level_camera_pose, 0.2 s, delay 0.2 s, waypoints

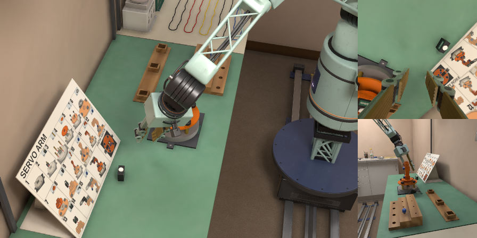R -57 1203 1129, -31 89 32, -93 -22 -30, 44. Base. Camera 1339, 3 71 71, 100 -4 0
R486801532469589532407478470044 B500500500

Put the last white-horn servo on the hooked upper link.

R474804523487598516401488489044
